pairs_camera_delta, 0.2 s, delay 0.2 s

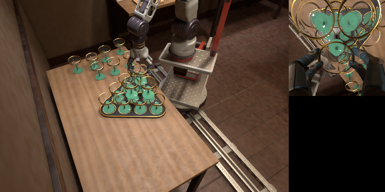R -24 -147 1088, 2 66 75, -100 -1 4, 72, tips 19 -46 147, 18 42 147, -18 40 147, -18 -45 147. Base. Camera 927, -2 -67 -75

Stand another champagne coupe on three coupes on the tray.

position x=-1 y=+8 z=+2 rotation rx=-0.3 ry=+0.2 rz=-0.1 grip=-15 thumb thumb_x=+0 thumb_y=+5 thumb_z=+0 index index_x=+0 index_y=-13 index_z=-1 middle middle_x=+0 middle_y=-11 middle_z=-1 ring ring_x=+0 ring_y=+15 ring_z=-1 | base forward=+0 left=+0 turn_left=+0.0
